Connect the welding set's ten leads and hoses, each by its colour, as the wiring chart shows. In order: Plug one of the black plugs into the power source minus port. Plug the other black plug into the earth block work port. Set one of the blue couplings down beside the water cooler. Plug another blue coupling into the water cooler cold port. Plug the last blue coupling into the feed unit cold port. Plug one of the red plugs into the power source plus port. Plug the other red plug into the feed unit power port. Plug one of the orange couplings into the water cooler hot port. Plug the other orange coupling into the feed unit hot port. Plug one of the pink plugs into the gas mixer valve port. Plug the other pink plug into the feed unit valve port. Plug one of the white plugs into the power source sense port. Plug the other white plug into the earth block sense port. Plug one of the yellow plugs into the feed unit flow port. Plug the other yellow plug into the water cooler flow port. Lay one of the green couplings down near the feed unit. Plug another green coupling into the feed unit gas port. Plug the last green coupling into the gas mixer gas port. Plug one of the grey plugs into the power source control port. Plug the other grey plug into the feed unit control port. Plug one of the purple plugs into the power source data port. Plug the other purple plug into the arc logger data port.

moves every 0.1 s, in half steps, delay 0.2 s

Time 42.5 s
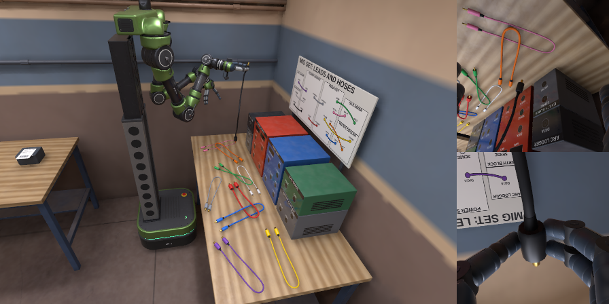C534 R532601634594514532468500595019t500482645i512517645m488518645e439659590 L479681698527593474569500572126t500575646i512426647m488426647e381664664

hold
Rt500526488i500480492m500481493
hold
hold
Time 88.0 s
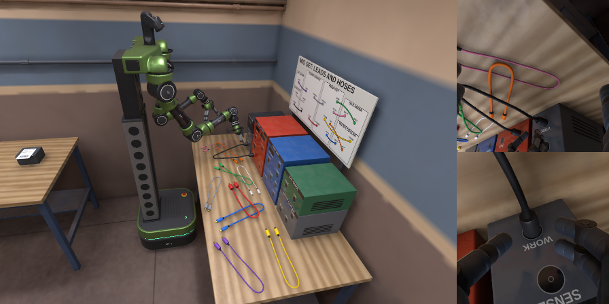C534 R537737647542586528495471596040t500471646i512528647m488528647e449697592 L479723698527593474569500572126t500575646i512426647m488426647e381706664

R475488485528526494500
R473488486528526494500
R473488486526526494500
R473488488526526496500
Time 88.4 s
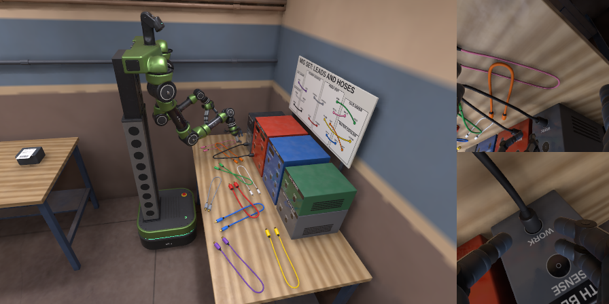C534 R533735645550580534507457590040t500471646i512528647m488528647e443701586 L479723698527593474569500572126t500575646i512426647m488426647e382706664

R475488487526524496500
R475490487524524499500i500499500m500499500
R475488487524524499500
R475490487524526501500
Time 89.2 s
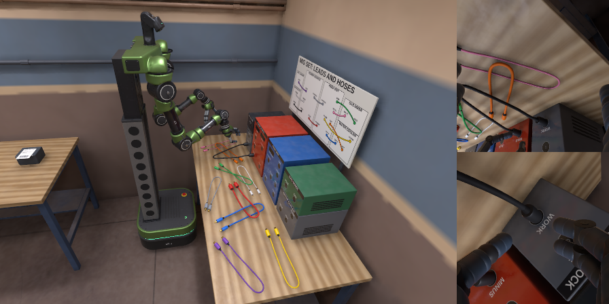C534 R526731642562569538529435570039t500471646i512527647m488527647e434705578 L479723698527593474569500572126t500575646i512426647m488426647e382706664

R477488487522524503500
R475490487520526503500t500501500
R475488487520526505500
R475488487520526505500
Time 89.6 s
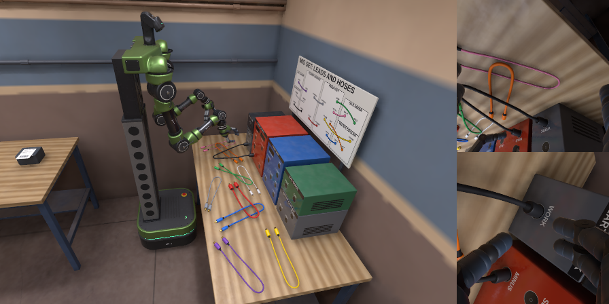C534 R522729640566565538539428557039t500471646i512527647m488527647e430706575 L479723698527593474569500572126t500575646i512426647m488426647e382706664

R475488487520524507500
R475488487520524507500
R475488487520524507500
R477488487520524507500
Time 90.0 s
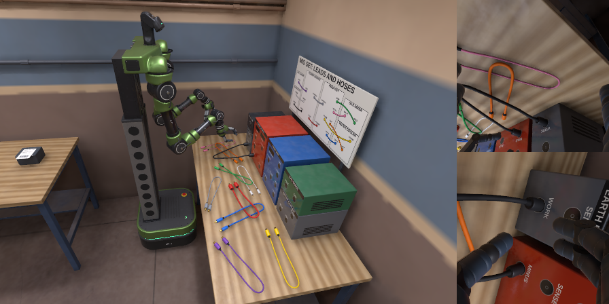C534 R519727638569563535548424543038t500472646i512527647m488527647e427707572 L479723698527593474569500572126t500575646i512426647m488426647e382706664

R477488487518524507500
R477488487519524509500
R475488487519526509500
R475486487519526509500
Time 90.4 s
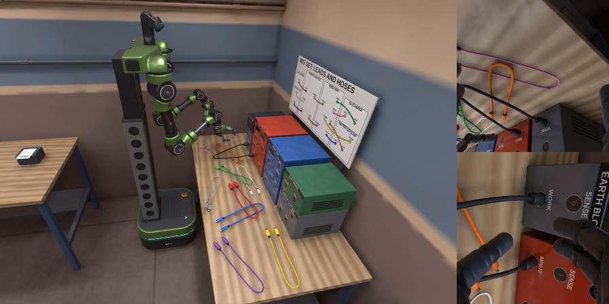C534 R515726636571563532556422527038t500472646i512527647m488527647e424707570 L479723698527593474569500572126t500575646i512426647m488426647e382706664

R475486487519524509500
R477488487517522509500
R483490491512516507500
hold
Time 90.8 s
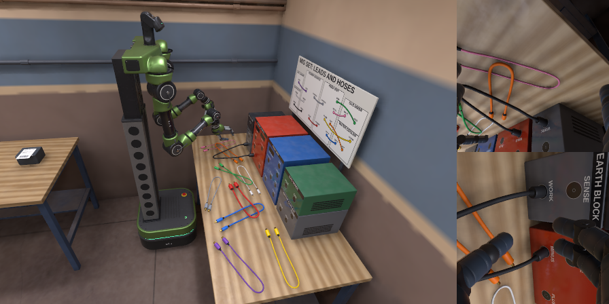C534 R512724634572563529563423511038t500472646i512527647m488527647e422707568 L479723698527593474569500572126t500575646i512426647m488426647e382706664

hold
hold
hold
R492496494504508504500
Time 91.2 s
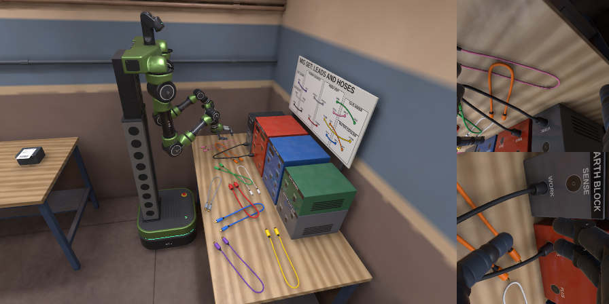C534 R511723633572564528565424506038t500472646i512527647m488527647e421707567 L480723698527593474569500572126t500575646i512426647m488426647e382706664

R484494493510516507500
R479494489513522511500
R477496489515524513500i500499500m500499500
R477498489513524515500
R477500489513524515500
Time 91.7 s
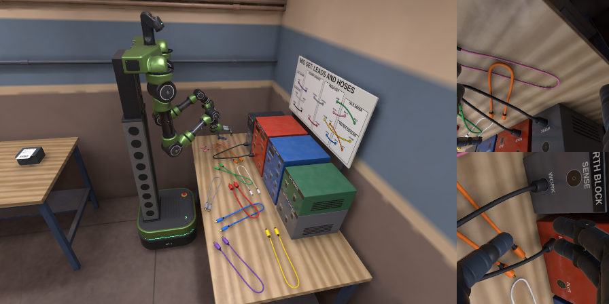C534 R509722632571565525568427497038t500472646i512527647m488527647e420707566 L479723698527593474569500572126t500575646i512426647m488426647e382706664

R477504491513524517500
R477508491511524517500
R477510491511524517500
R477512489509524519500
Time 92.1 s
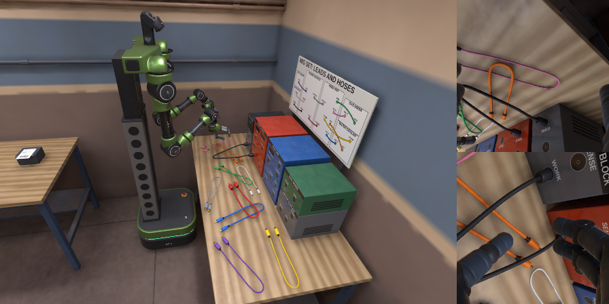C534 R505723631568570520573434482037t500472646i512526647m488526647e420707565 L479723698527593474569500572126t500575646i512426647m488426647e382706664

R479512489509524519500
R477512489507524522500t500501500
R477512491507524522500
R477512491507524522500
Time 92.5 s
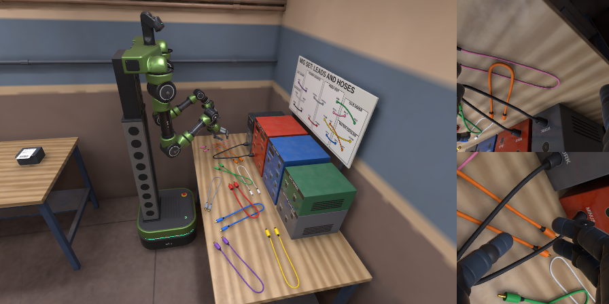C534 R502725629563576515576443469037t500472646i512526647m488526647e419708565 L479723698527593474569500572126t500575646i512426647m488426647e382706664

R479514491507524522500
R479514491505524522500
R479514489505526522500
R479512491505526522500
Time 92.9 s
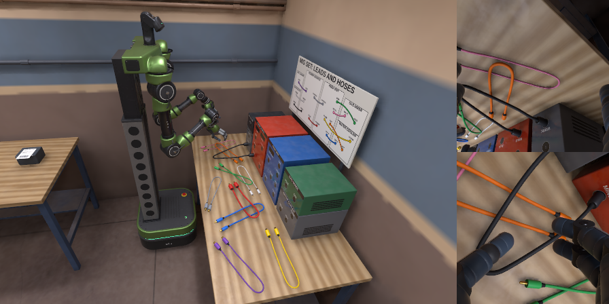C534 R498727628555583510577454457036t500473646i512526647m488526647e419708565 L480723698527593474569500572126t500575646i512426647m488426647e382706664

R477512491505526524500
R479512491503524524500m500499500
R479512489503524524500
R479512489501524524500
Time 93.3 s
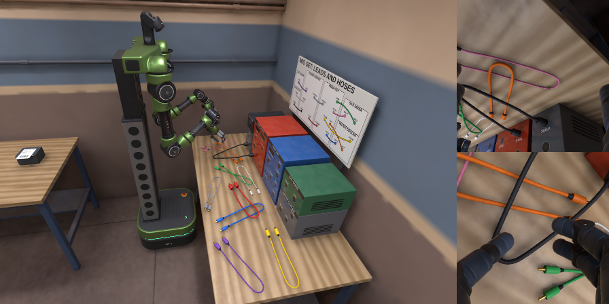C534 R495730626546589505575465445036t500473646i512526647m488526647e420707565 L479723698527593474569500572126t500575646i512426647m488426647e382706664

R479512491502526526500
R479514491502526526500
R479514491502526526500
R479512491500526526500
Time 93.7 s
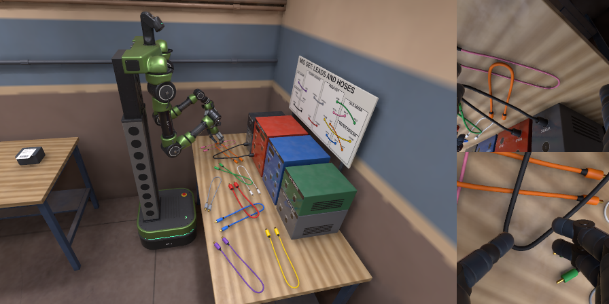C534 R492732625533594501571476434036t500473646i512526647m488526647e421707566 L479723698527593474569500572126t500575646i512426647m488426647e382706664

R481512489500526528500
R481514489498524528500t500501500i500499500
R481514489498524530500
R479514491496524530500
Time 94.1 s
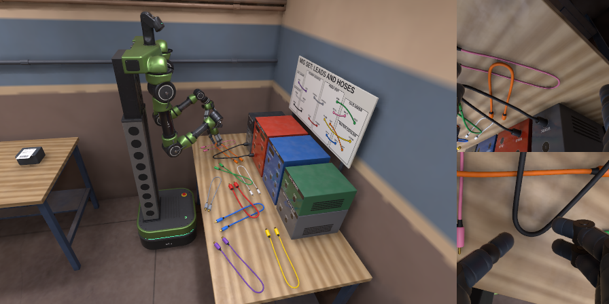C534 R488734623519598497564486424036t500473646i512526647m488525647e422707567 L479723698527593474569500572126t500575646i512426647m488426647e382706664

R479514491496526530500
R479514491496526530500
R481512491496524528500
R483510491496520526500
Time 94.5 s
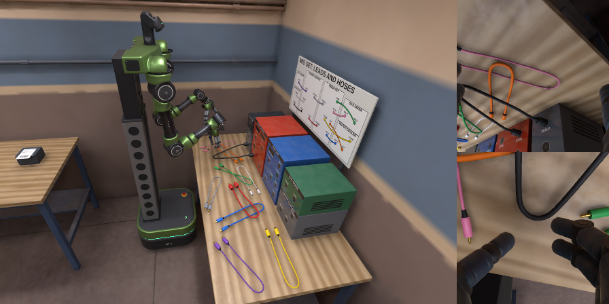C534 R485737622501600493554494416034t500474646i512525647m488525647e424707568 L480723698527593474569500572126t500575646i512426647m488426647e382706664

R488508493497516522500
R492506494497512516500
hold
hold
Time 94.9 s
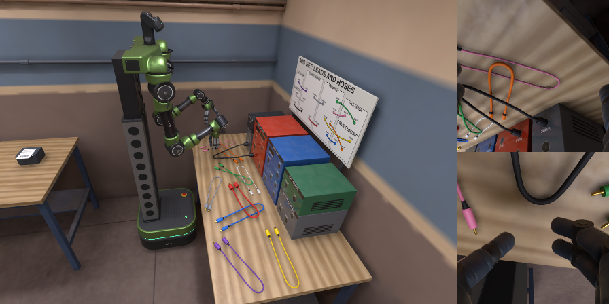C534 R482739620486599492545499411034t500474646i512525647m488525647e426707568 L480723698527593474569500572126t500575646i512426647m488426647e382706664

hold
hold
hold
B500496500
B500490500
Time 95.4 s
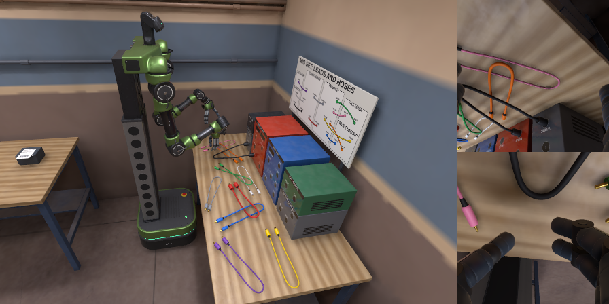C534 R482739620483598492543500410034t500474646i512525647m488525647e426707568 L479723698527593474569500572126t500575646i512426647m488426647e382706664

B500482500
B500474500
B500467500
B500461500
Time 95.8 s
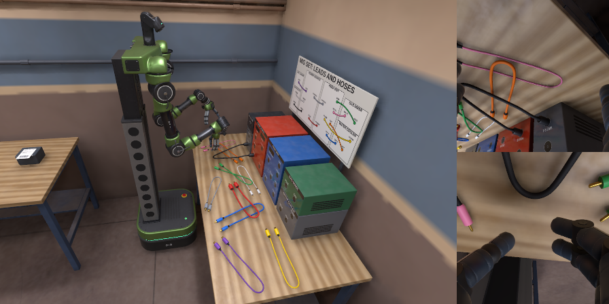C534 R483739615484598491544499410034t500474646i512525647m488525647e428707561 L480723693527593474569500572126t500575646i512426647m488426647e383706657

B500455501
B501449501
B501445500
B500440500
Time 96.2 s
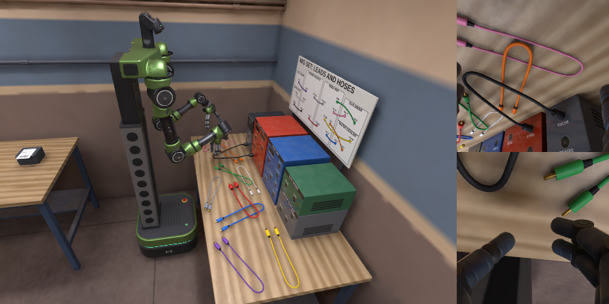C534 R486739597483598491544499410034t500474646i512525647m488525647e431707542 L484723675527593474569500572126t500575646i512426647m488426647e387706638

B500436500
B500433501
B500431501
B500430500
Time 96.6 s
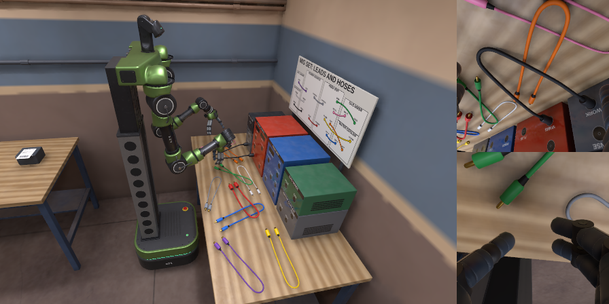C534 R492739571483598491544500410034t500474646i512525647m488525647e437707515 L489723648527593474569500572126t500575646i512426647m488426647e392706611

B500430500
B500430501
B500430501
B501432500
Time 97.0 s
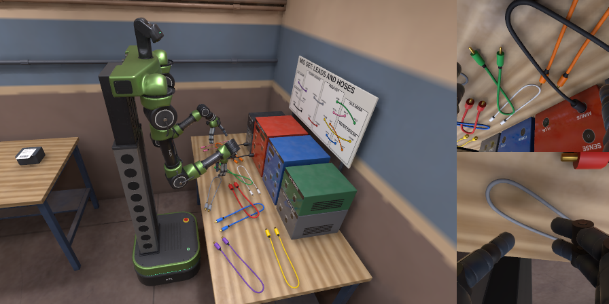C534 R498739540483598492544500410034t500474646i512525647m488525647e443707485 L495723618527593474569500572126t500575646i512426647m488426647e398706580

B501435500
B500438500
B500442500
B500447501
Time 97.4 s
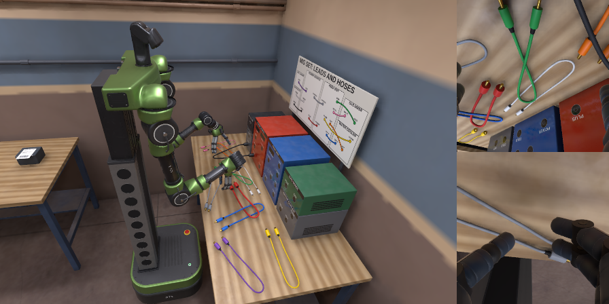C534 R504739511483598492544500410034t500474646i512525647m488525647e449707456 L501723589527593474569500572126t500575646i512426647m488426647e403706552

B500453501
B500458500
B500464500
B500471500
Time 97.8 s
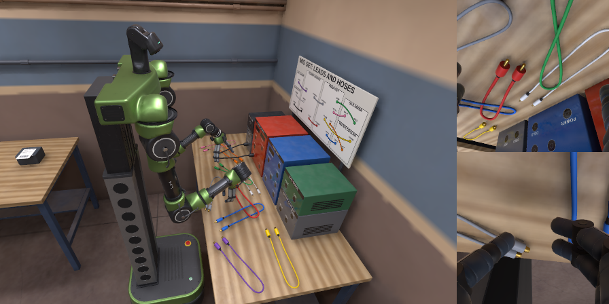C534 R508739489483598492544500410034t500474646i512525647m488525647e453707435 L505723566527593474569500572126t500575646i512426647m488426647e408706531

B500479500
B500486500
B500493500
hold
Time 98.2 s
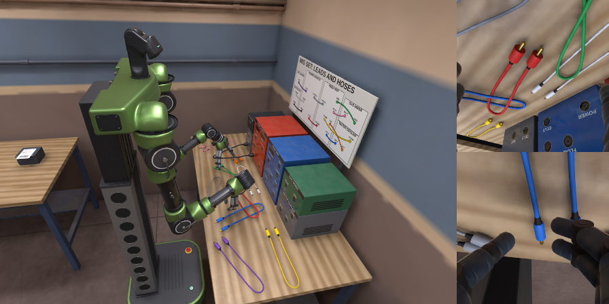C534 R510739477483598492544500410034t500474646i512525647m488525647e455707425 L507723555527593474569500572126t500575646i512426647m488426647e409706521

hold
hold
hold
hold
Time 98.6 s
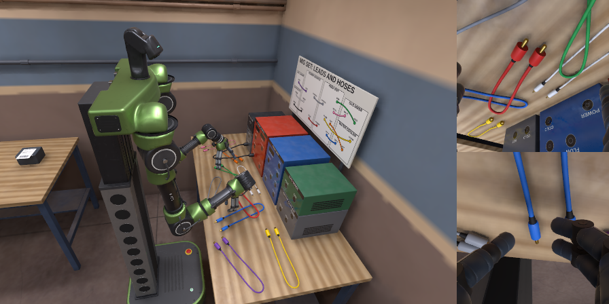C534 R510739477484598491544500410034t500474646i512525647m488525647e455707425 L507723555527593474569500572126t500575646i512426647m488426647e410706520

R496504496m500499500
R492510496500498500500t500501500i500499500
R484520493
R475530489500496500500
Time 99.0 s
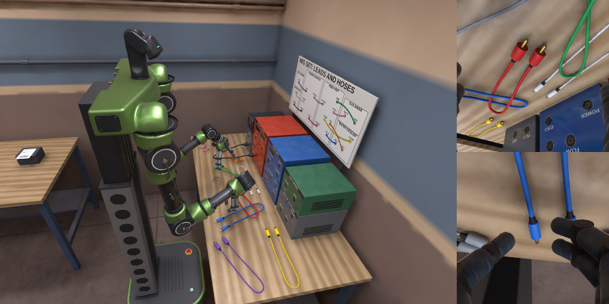C534 R510739477483598492544500410034t500474646i512525647m488525647e454707425 L507723554527593474569500572126t500575646i512426647m488426647e410706520

R467540484500494500500i500499500m500499500
R463548480500492500500t500501500
R463548480500492498500i500499500m500499500
R465546482500494498500m500499500
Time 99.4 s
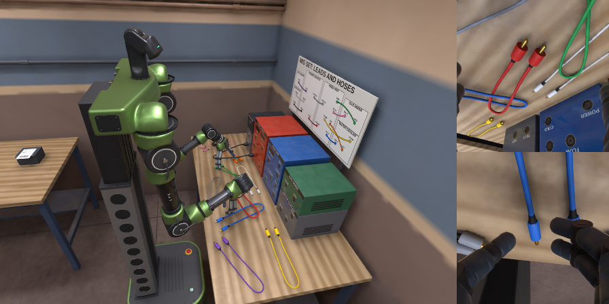C534 R506744475484598491546500411032t500475646i512524647m488524647e450707422 L507723554527593474569500572126t500575646i512426647m488426647e410706520

R473534487500494498500
R481524491
hold
R494506496
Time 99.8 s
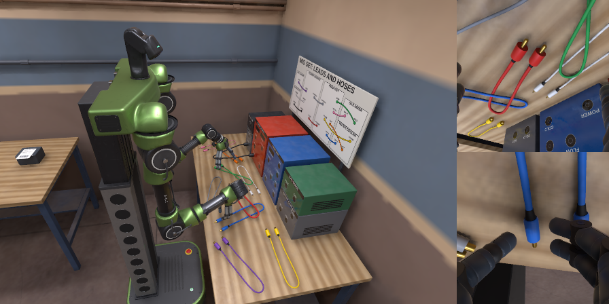C534 R502751473485598490550499413031t500476646i512524647m488523646e445708419 L507723554527593474569500572126t500575646i512426647m488426647e410706520

hold
hold
hold
R498502500i500499500
